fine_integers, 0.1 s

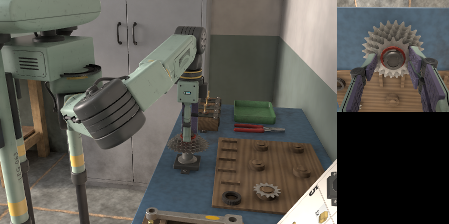R 504 95 95, 0 0 -100, -15 99 0, 52. Base. Camera 733 -738 459, -31 89 -34, 95 32 0
50364,9517,9536,2428,-31310,-15,5243,0,0,0

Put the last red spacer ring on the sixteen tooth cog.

50331,9612,10736,2427,-31320,-27,7149,-12,-10,0
